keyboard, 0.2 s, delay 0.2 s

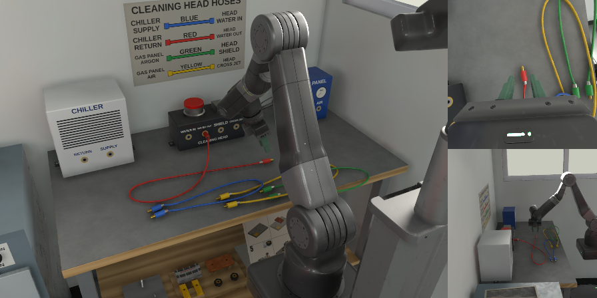R 143 727 1143, 36 93 11, 31 0 -95, 34. Base. Camera 802, 0 54 84, 100 0 0

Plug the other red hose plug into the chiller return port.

-
